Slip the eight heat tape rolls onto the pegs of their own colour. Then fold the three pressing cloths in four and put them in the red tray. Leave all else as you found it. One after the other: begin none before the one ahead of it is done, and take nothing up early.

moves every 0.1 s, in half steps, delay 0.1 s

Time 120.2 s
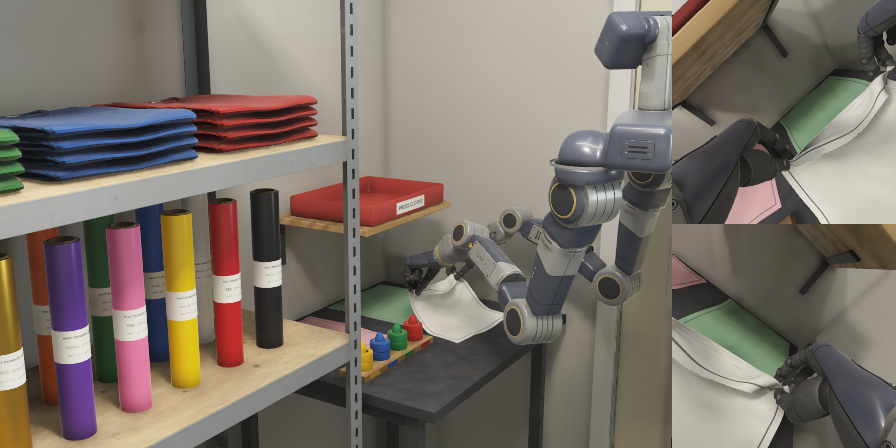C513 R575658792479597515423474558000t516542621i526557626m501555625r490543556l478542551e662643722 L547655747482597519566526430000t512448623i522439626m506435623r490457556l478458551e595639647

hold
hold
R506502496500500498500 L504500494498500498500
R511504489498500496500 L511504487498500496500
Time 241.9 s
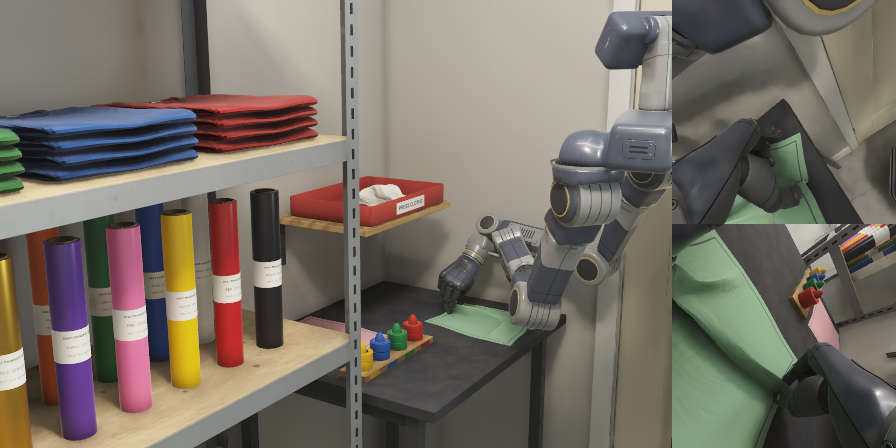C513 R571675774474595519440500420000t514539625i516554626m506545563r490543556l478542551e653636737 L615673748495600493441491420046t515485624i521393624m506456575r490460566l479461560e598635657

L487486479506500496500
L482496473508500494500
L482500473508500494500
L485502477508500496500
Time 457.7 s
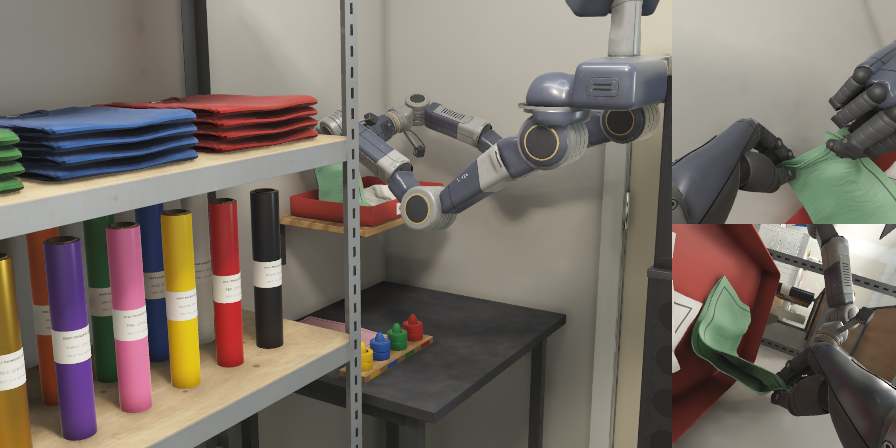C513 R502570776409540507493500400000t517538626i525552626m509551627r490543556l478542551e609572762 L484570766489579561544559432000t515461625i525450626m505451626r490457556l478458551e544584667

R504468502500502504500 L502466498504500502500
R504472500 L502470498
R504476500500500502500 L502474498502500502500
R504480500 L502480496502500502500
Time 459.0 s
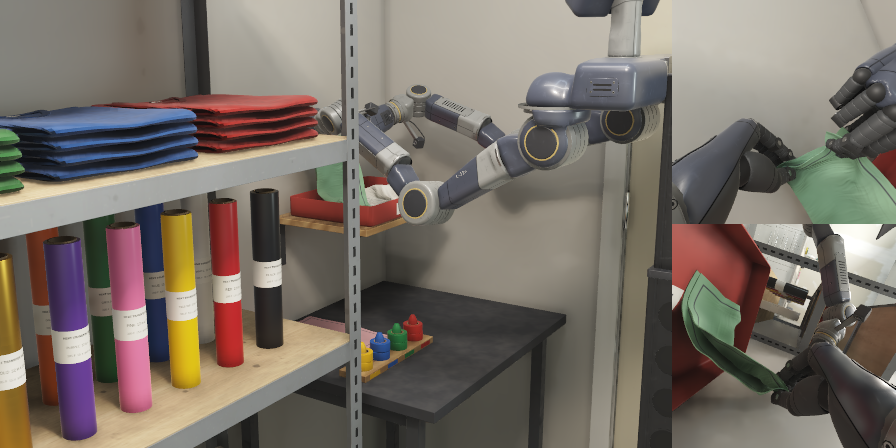C513 R502566778408538508491499400000t517538626i525552626m509551627r490543556l478542551e609571762 L484565767488577563543561434000t515461625i525450626m505451626r490457556l478458551e545584668

R504528502500502496500 L502528502
R504528502500502494500 L502528500
R504528502500502494500 L502528498
R506528502500502494500 L502526498
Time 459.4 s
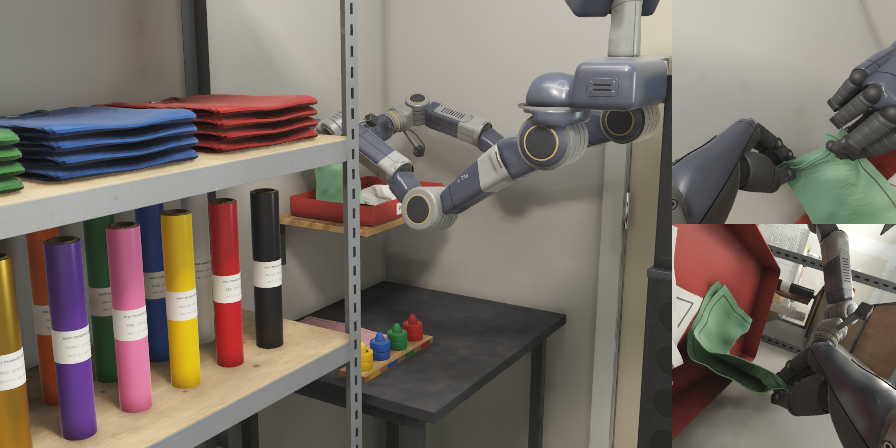C513 R502573778409542509490499400000t517538626i525552626m509551627r490543556l478542551e610572762 L484572768488577563543561434000t515461625i525450626m505451626r490457556l478458551e546587667

R508528500500502492500 L502526498
R510526495501500490500 L504526496
R511522489501498490500 L504526492498500498500
R517516483500496492500 L507518486494500496500
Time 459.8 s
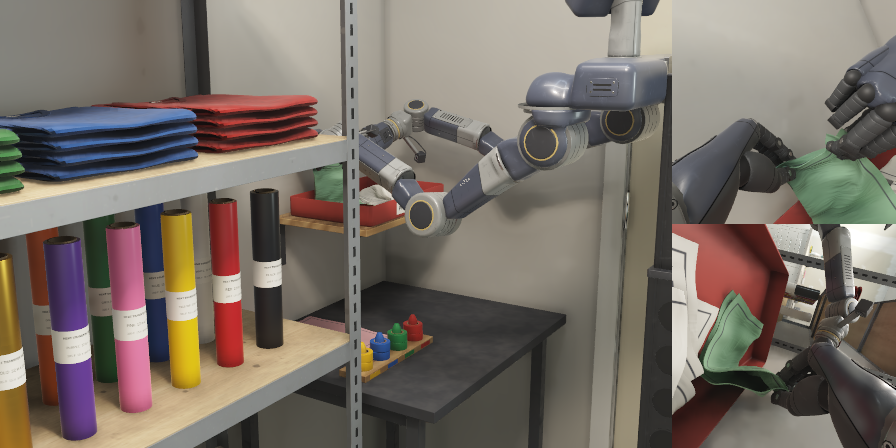C513 R503579778412547509490500401000t517538626i525552626m509551627r490543556l478542551e610574761 L485578768488577563543561433000t515461625i525450626m505451626r490457556l478458551e548589666

R521510479500494492500 L509508481492498495500
R523508477500494492500 L511504479492498495500
R523508477499492490500 L511504479492500495500
R523512479499492490500 L511502481492500495500
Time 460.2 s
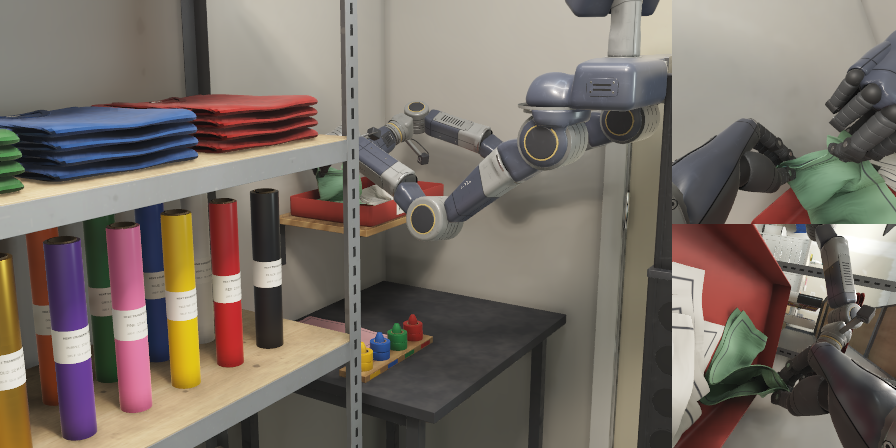C513 R506582774414551505494500400000t517538626i525552626m509551627r490543556l478542551e611576761 L487581765491581558546555430000t515461625i525450626m505451626r490457556l478458551e548590665

R521512481499494490500 L511504483492500495500
R519516483501496488500 L511508481490500497500
R517514483501496488500 L511510479490498497500
R517514481499494490500 L511510479490498497500
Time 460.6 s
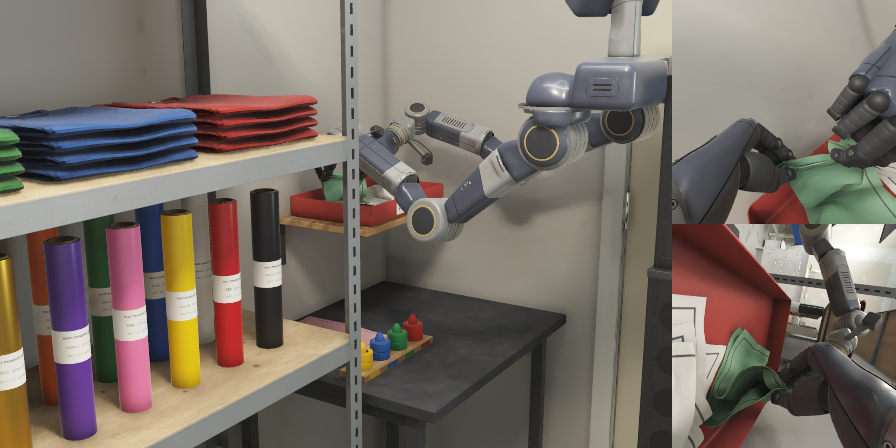C513 R509585770418558501498500400000t517538626i525552626m509551627r490543556l478542551e611577761 L490583762494585552547548426000t515461625i525450626m505451626r490457556l478458551e548591664

R517514479499494490500 L513512477490498497500
R515516481501496488500 L513514477490498497500
R513516483501496488500 L511514477490498497500
R513516485501496488500 L511514477492498496500
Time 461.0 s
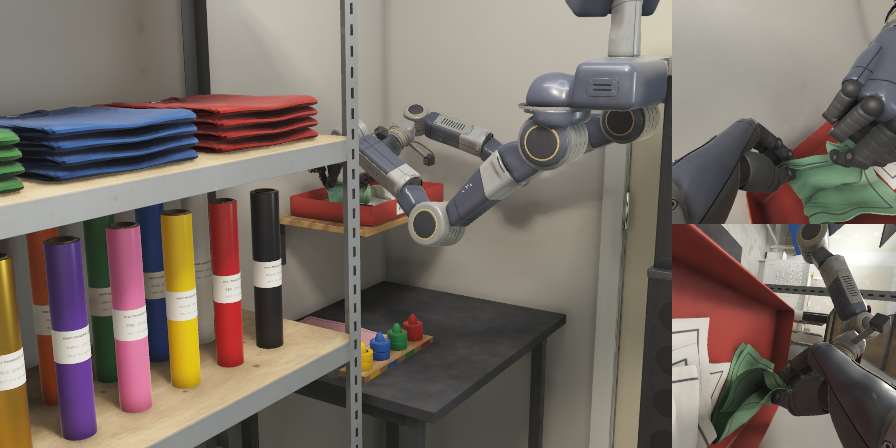C513 R511589766423563499502500400000t517538626i525552626m509551627r490543556l478542551e611578760 L493587758496589546549542424000t515461625i525450626m505451626r490457556l478458551e549593662

R513514487501496488500 L511516477492498496500
R513514487499498488500 L511518479490498497500
R513512487499498488500 L511518479490500499500
R513510489501498490500 L509518481492500498500
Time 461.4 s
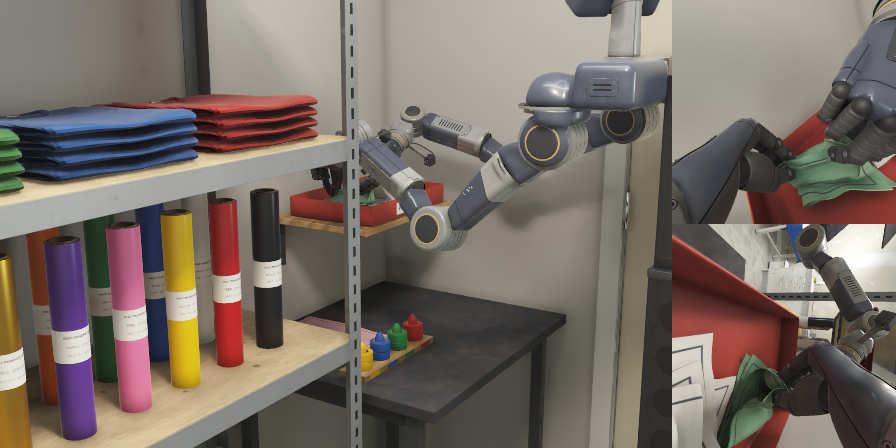C513 R513592763428569497504499400000t517538626i525552626m509551627r490543556l478542551e610578759 L495591754498592540551535422000t515461625i525450626m505451626r490457556l478458551e550595661

R509508491501498490500 L507514486492498498500
R508508494502498492500 L505512488
R508506496502498494500 L503508488496500500500
hold
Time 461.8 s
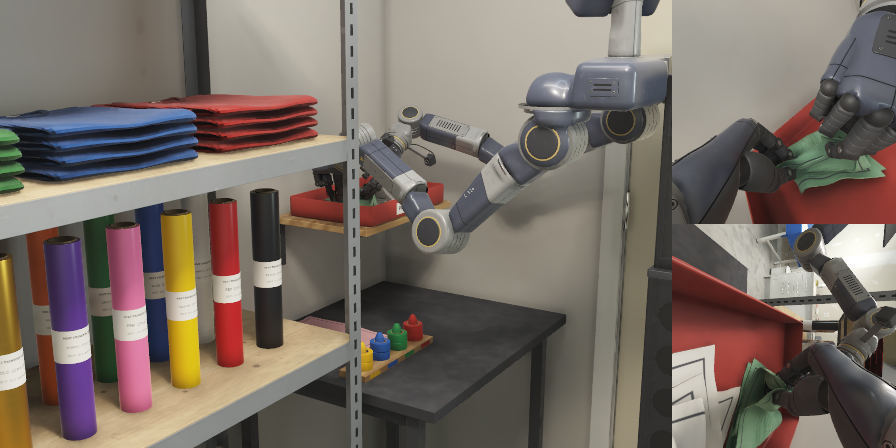C513 R514595761432573496505500400000t517538626i525552626m509551627r490543556l478542551e610577759 L497595752498593535552531420000t515461625i525450626m505451626r490457556l478458551e551596660

R506498498
hold
R506498500
R506498502500500500500
R504492504500502502500 L498488498502498502500
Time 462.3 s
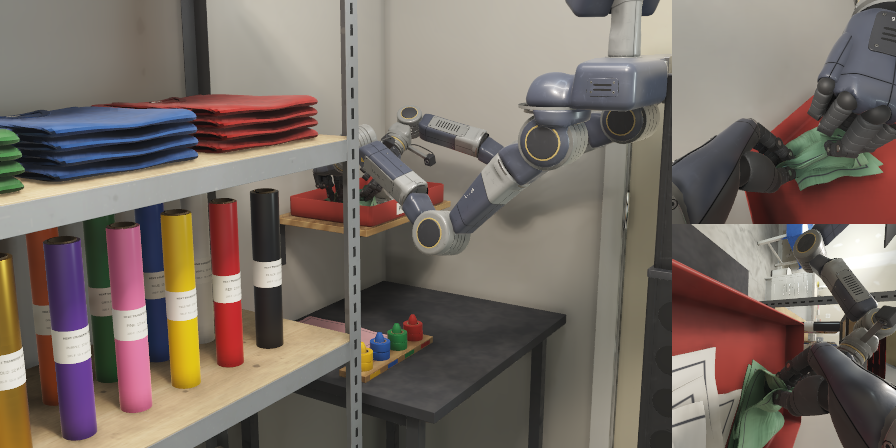C513 R514595761433574496506500400000t517538626i525552626m509551627r490543556l478542551e609577759 L497595751498594535551531420000t515461625i525450626m505451626r490457556l478458551e551596660

R502484506500502506500 L496476502506498504500
R502476508499504512500 L494464504508500504500
R501470510499504516500 L492456506510502503500
R499468512501504516500 L489456509512502505500
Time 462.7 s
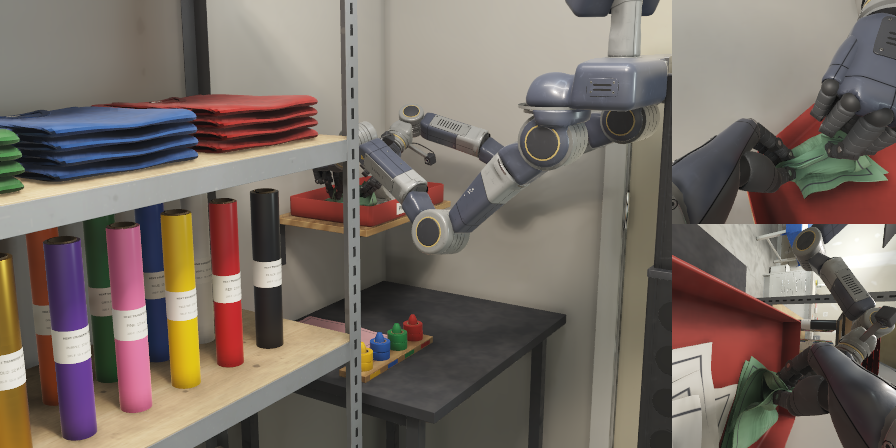C513 R513591762428569497504499400000t517538626i525552626m509551627r490543556l478542551e611578759 L496590753497592539551535421000t515461625i525450626m505451626r490457556l478458551e550595661

R499468514501504516500e509498509 L487456511512500505500
R499466514499506516500 L489454511510500505500
R501464514499504516500 L491450509510500505500
R501460512499500516500 L490448503510500505500e482480503
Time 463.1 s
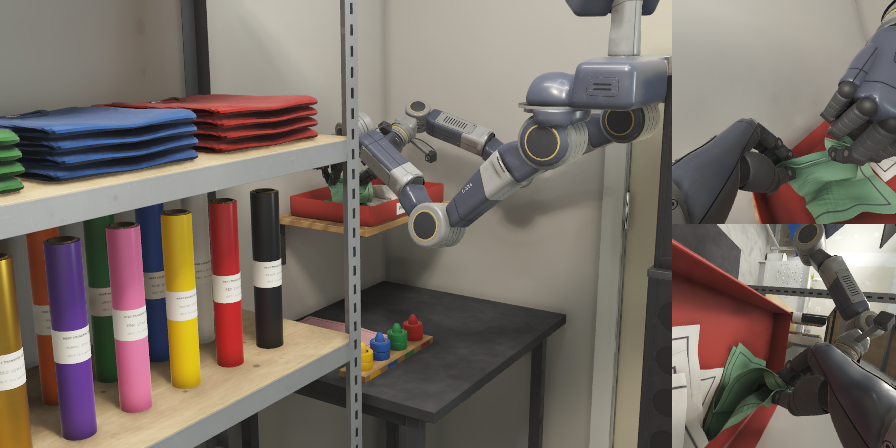C513 R511584765420560499501500400000t517538626i525552626m509551627r490543556l478542551e613579761 L493581756494589546549543424000t515461625i525450626m505451626r490457556l478458551e548592663

R499456510499498518500 L492448498510500503500
R500452508499496516500 L494446494510502503500
R504450508499494516500 L496448492510502505500
R504448506501494516500 L496450492510500505500
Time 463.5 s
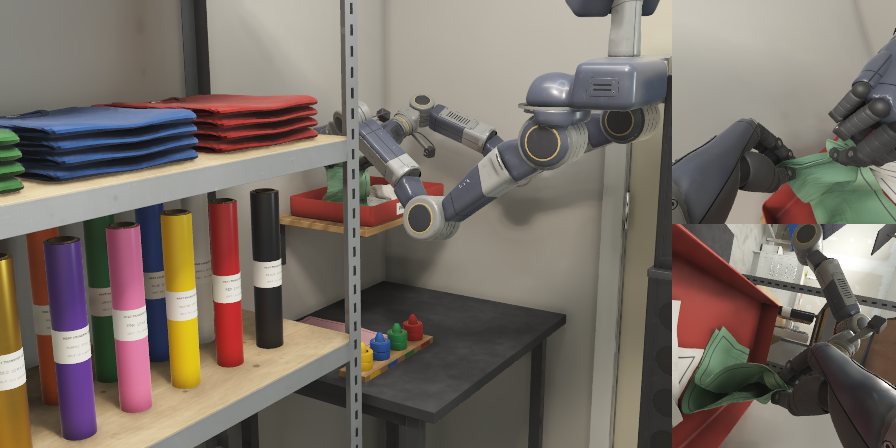C513 R510574767413549497503499400000t517538626i525552626m509551627r490543556l478542551e612576762 L492571757493585552547549427000t515461625i525450626m505451626r490457556l478458551e545589663

R504446504501494514500 L497450490510500503500
R506446500499492514500 L501450484510500503500
R508448494499492514500 L505450478508500505500
R515452485499492512500 L510452473508500505500
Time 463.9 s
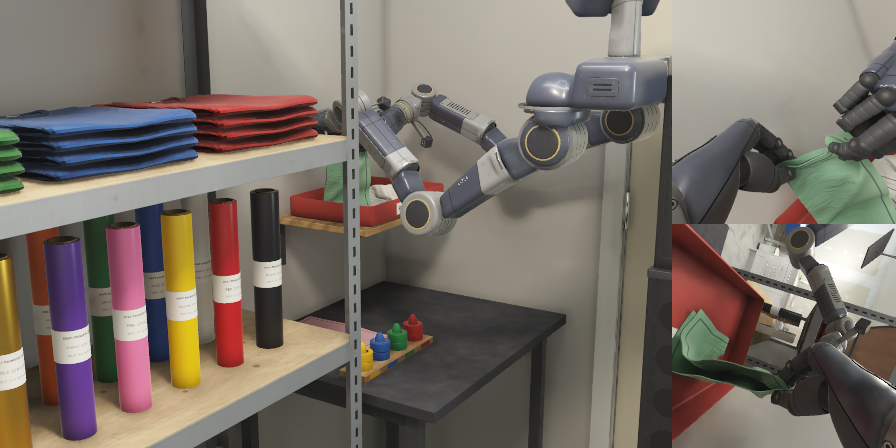C513 R510563767408539492509499400000t517538626i525552626m509551627r490543556l478542551e610573762 L492561756490581558545556430000t515461625i525449626m505451626r490457556l478458551e544587663

R521454479499490510500 L512454471508500505500
R523456477499490510500 L514458471508500504500
R520456475499492510500 L514460471506500504500
R520460473498492508500 L516466467506500504500
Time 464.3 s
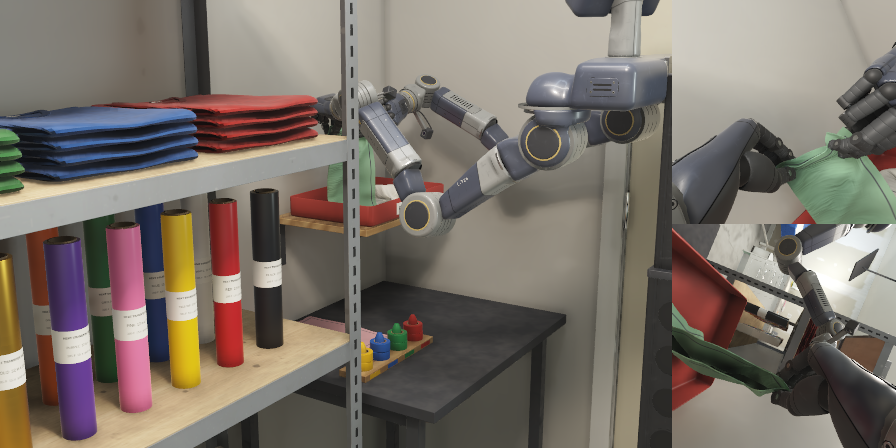C513 R513553763406532485515499401000t517538626i525552626m509551627r490543556l478542551e610573762 L495552751488577563543561434000t515461625i525450626m505451626r490457556l478458551e544588662

R522462471500492506500 L520470463506500504500
R524466464500492506500e504504500 L522474461504500504500
R525474458498494504500 L522478461
R526482460498496504500 L522484465502500502500
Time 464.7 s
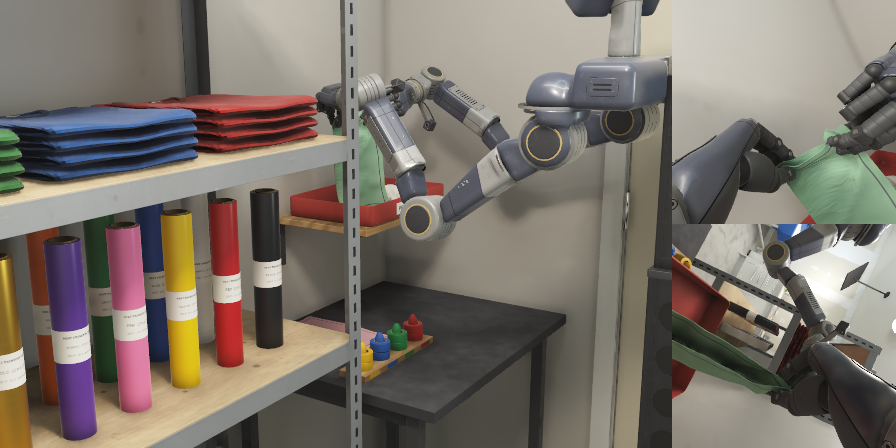C513 R516546756406527480520500402000t517538626i525552626m509551627r490543556l478542551e610574761 L498547744486574565542565436000t515461625i525450626m505451626r490457556l478458551e544589660

R522486467500496502500 L520488469
R516488475500496502500 L516490473
R513492481 L513492479
R509496489
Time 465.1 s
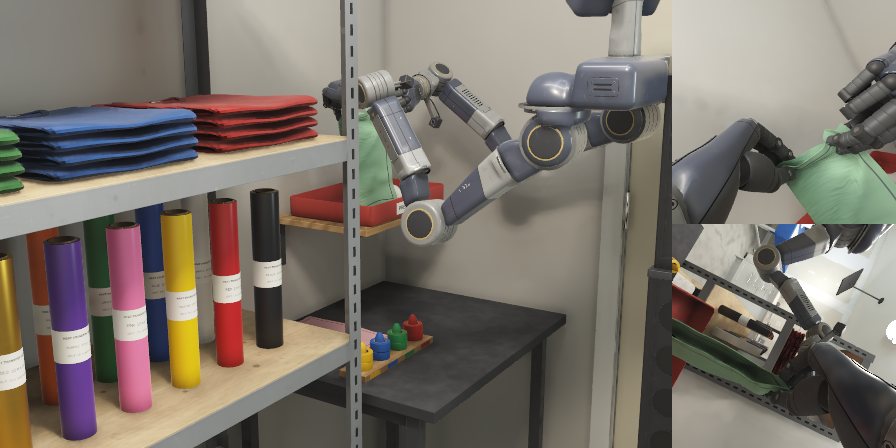C513 R520544749406526478523500403000t517538626i525552625m509551627r490543556l478542551e611577760 L502544738485574566541565437000t515461625i525450626m505451626r490457556l478458551e544591658

R506496496 L504498496
hold
hold
hold
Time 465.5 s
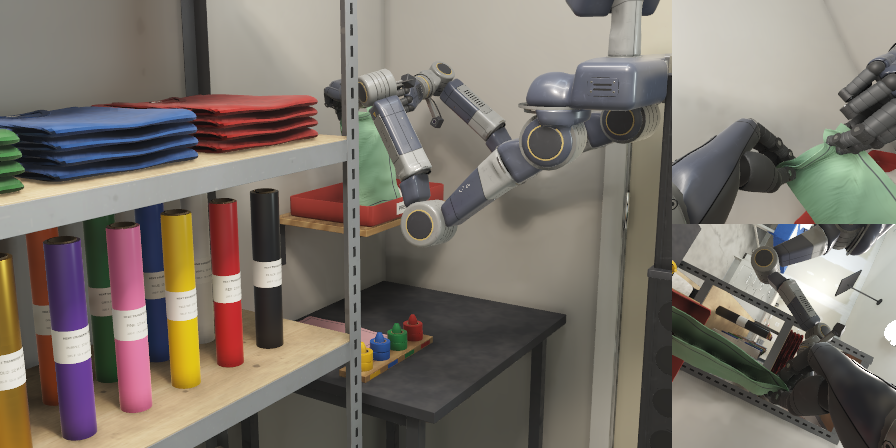C513 R520543749406525478523500403000t517538626i525552625m509551627r490543556l478542551e611577760 L502544738485574566541565436000t515461625i525450626m505451626r490457556l478458551e544591658

hold
hold
hold
hold
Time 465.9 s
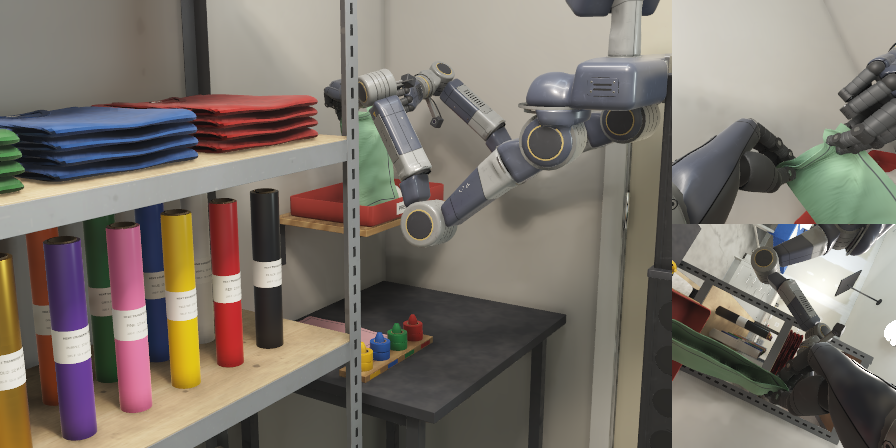C513 R520543749406525478523500403000t517538626i525552625m509551627r490543556l478542551e611577760 L502544738486574566541565436000t515461625i525450626m505451626r490457556l478458551e544591658

hold
hold
hold
hold
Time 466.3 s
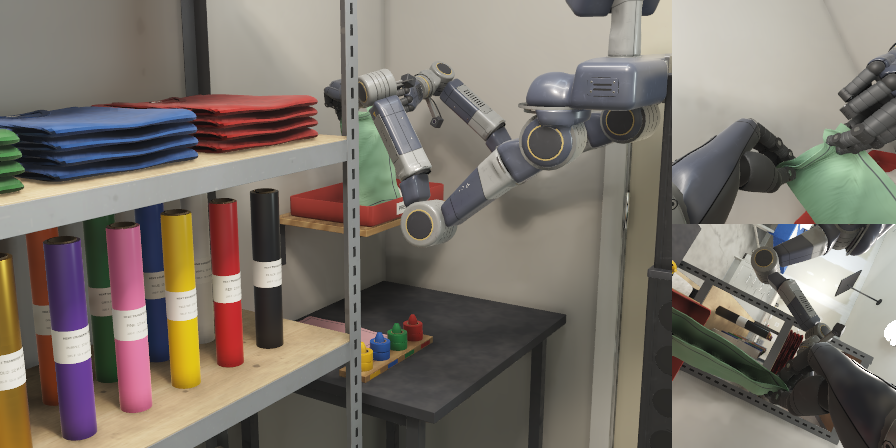C513 R520543749406525478523500403000t517538626i525552625m509551627r490543556l478542551e611577760 L502544738486574566541565436000t515461625i525450626m505451626r490457556l478458551e544591658

hold
hold
hold
hold
